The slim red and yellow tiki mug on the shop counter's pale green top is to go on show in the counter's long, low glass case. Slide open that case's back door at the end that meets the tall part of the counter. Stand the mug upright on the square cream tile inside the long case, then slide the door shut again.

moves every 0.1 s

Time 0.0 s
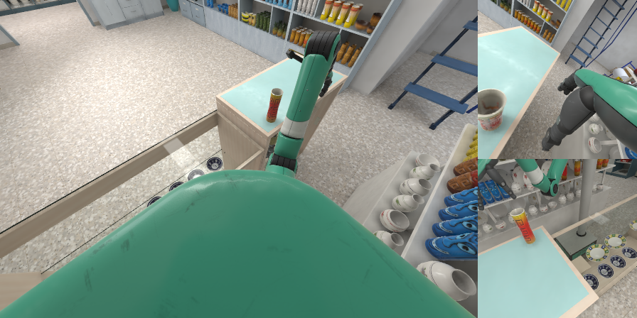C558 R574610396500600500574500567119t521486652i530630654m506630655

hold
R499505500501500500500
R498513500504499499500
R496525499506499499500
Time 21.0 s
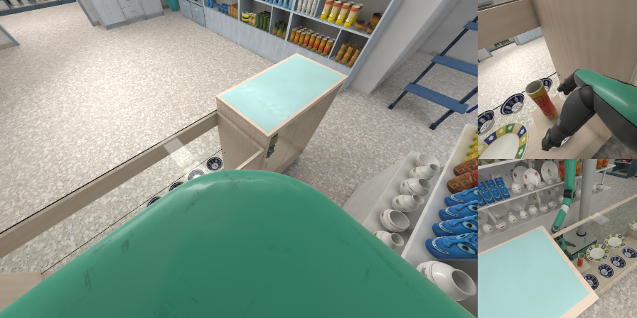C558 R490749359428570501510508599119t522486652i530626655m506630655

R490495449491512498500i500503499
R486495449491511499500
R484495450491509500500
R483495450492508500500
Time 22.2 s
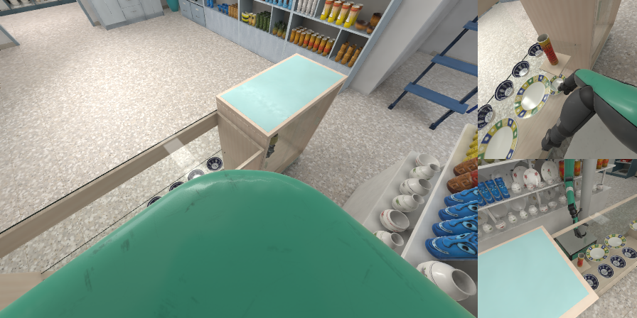C558 R467741296426567498538544581119t522486652i530629654m506630655

R479496481495499505500
R485497489497499504500
R493498494
R498499498
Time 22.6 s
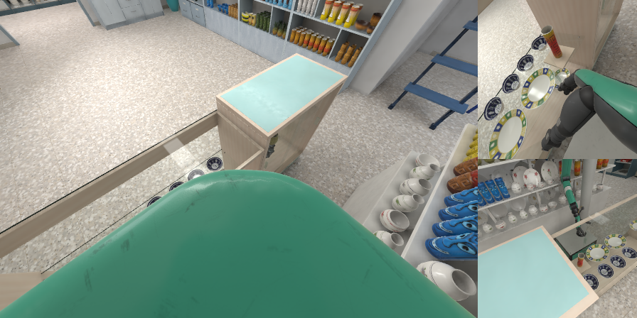C558 R462739292423563495535549580119t522486652i530629654m506630655

R499500500
hold
hold
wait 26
R495502504500499501500
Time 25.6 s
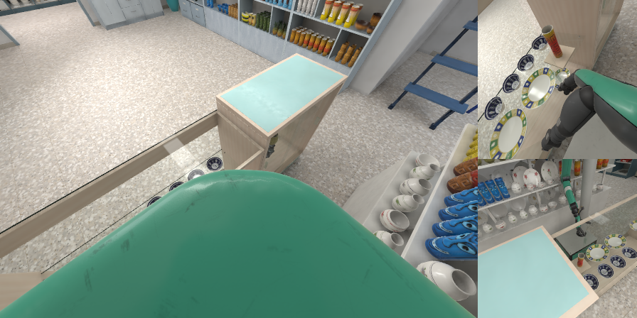C558 R462740292423563495535549580119t522486652i530629654m506630655

R489504509500499502500
R484504515500498502500
R483504520500498502500
R493504521500500501500
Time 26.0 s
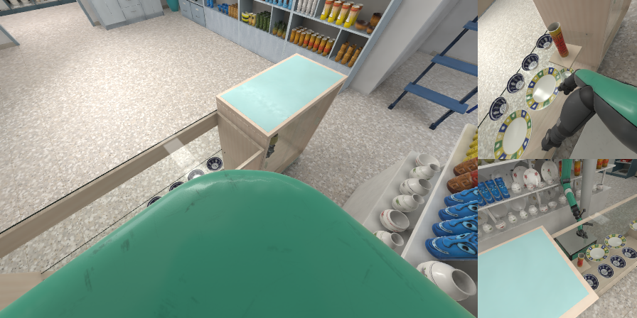C558 R455741298421561493531550581119t522486652i530629654m506630655

R505502518501502499500
R512500516501504498500
R513500516502504498500
R515499518502503498500i501508498
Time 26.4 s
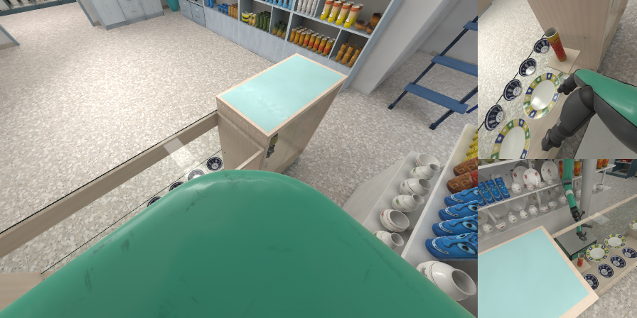C558 R459743305422562497535549580119t522486652i529623656m506630655

R517499519502504498500i501509497
R521500524502505497500i502511497
R527500530502505496500i502512496
R532500535502506496500i502512496
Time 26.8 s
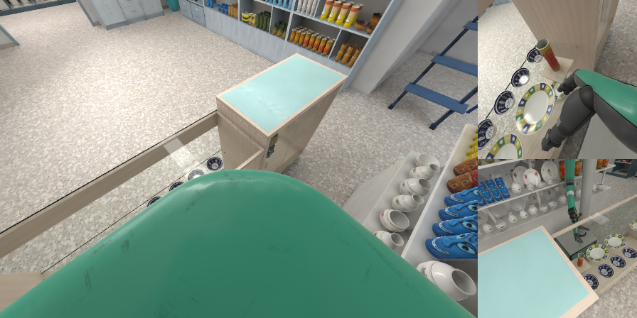C558 R468743314424565503542546578119t522486652i529627655m506630655

R535499538503506495500
R537499539503506495500i502511496
R538499540502505496500
R538499540502505496500
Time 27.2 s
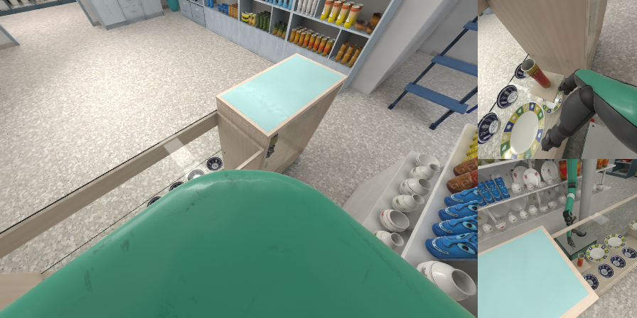C558 R483744331428568511551542575119t522486652i529630653m506630655

R538499539502505495500i502508497
R538499538502504495500
R538499538502504496500
R534498534502504496500i502506498
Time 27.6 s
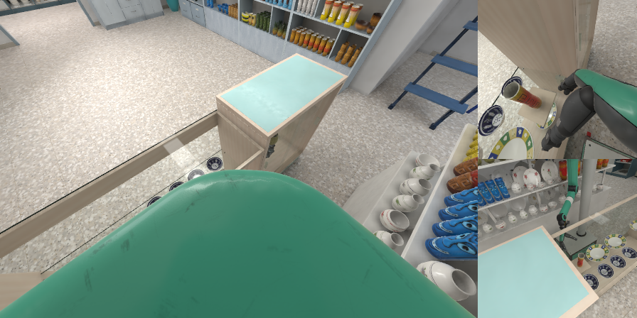C558 R499745347432571517557538573119t522486652i530631653m506630655

R528498528
R520498519501502497500i501503499
R513499513
R509500508i500501500
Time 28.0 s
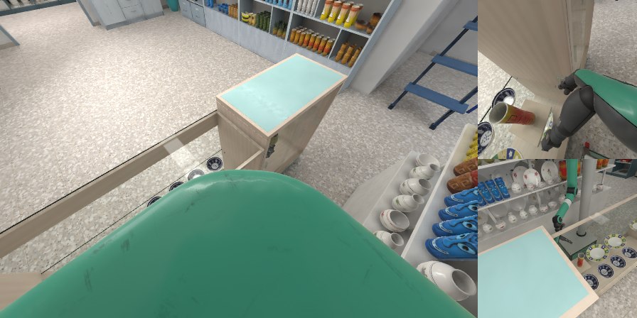C558 R508744356434573519560535571119t522486652i531634652m506630655

R507500507500501499500i500499500
R505499505
Ri500508497
Ri500512496
Ri500514496
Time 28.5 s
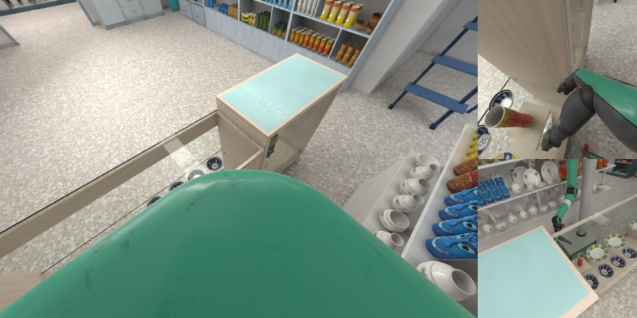C558 R510745357435574520561535571119t522486652i530624655m506630655

Ri500515495
Ri500516494
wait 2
Ri500515494
Ri500514495
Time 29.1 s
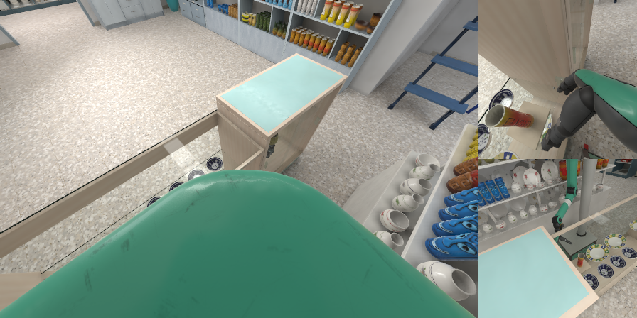C558 R509745357436574520561535571119t522486652i530623655m506630655

Ri500514495
Ri500513496
Ri500511496
R503498500i500510497
R501499494i500510497
R500501484498500502500i501507498
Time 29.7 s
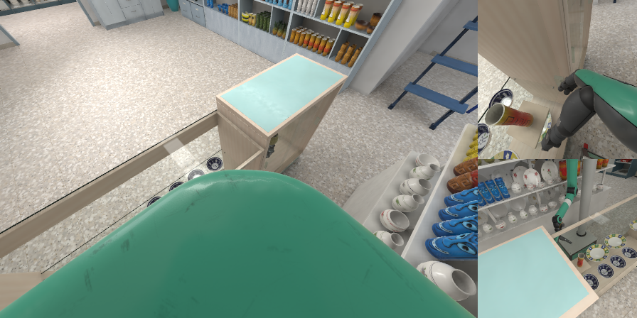C558 R510745354435574520561535571119t522486652i529631653m506630655

R500505474495499504500i500502499
R501509471492499505500i500498501
R502510474491498505500
R501509479492498505500
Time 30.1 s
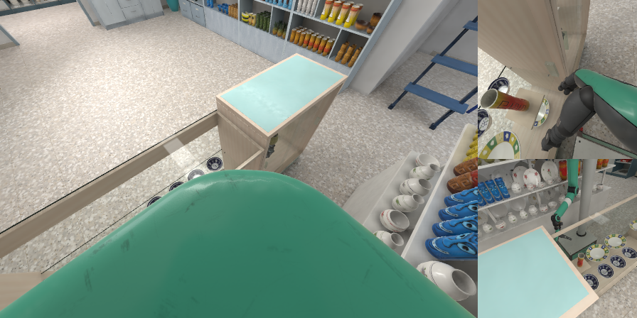C558 R510748342430570510557547567119t522486652i529630653m506630655

R500507486494498503500
R500504493i501500500
hold
R500500499
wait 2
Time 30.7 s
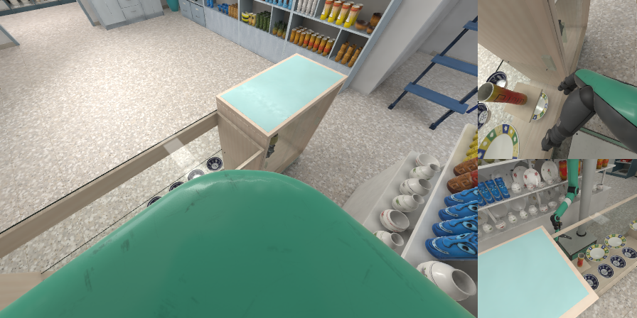C558 R510750339428570507555550566119t522486652i530630653m506630655

R500500500500500501500
hold
hold
hold
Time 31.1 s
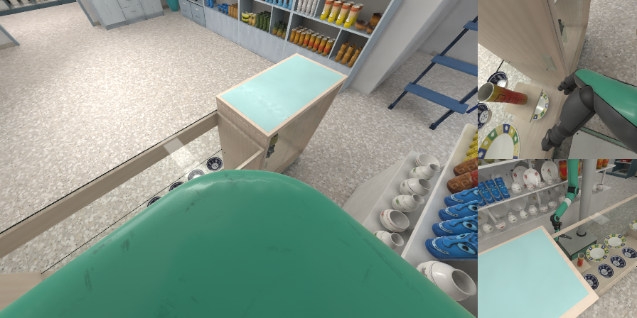C558 R510750339428569507555551566119t522486652i530630653m506630655

hold
hold
hold
hold
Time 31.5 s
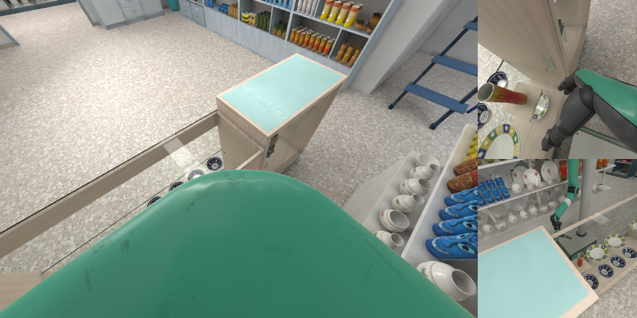C558 R510750339428569507555551566119t522486652i530630653m506630655

hold
